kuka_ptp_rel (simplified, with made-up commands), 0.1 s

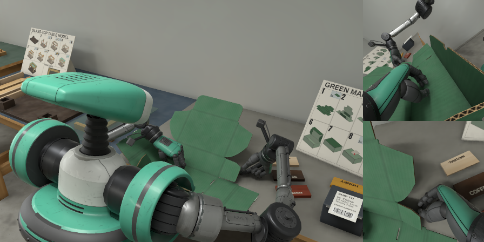R joints 69 47 -49 82 89 -75 49, 597 -176 825, -37 67 -64, 85 -4 -53, 3, tips 15 38 124, 24 56 126, 6 56 125, -10 40 66, -22 39 60. L joints 49 38 -37 112 83 -73 -40, 466 33 821, 6 -20 -98, -3 98 -21, 9, tips 15 -35 124, 24 -60 125, 7 -59 125, -10 -40 66, -21 -39 59. Torso joints 154. Base. Camera -417 -610 1629, 72 50 -48, 56 -83 -2

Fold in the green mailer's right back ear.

R: PTP_REL {A1 0.31, A2 2.04, A3 -0.72, A4 6.01, A5 -3.89, A6 -0.55, A7 8.94}
R: GRIP(5.5)
L: PTP_REL {A1 0.01, A2 -0.02, A3 0.00, A4 -0.10, A5 0.04, A6 -0.01, A7 -0.07}
L: GRIP(17.0)
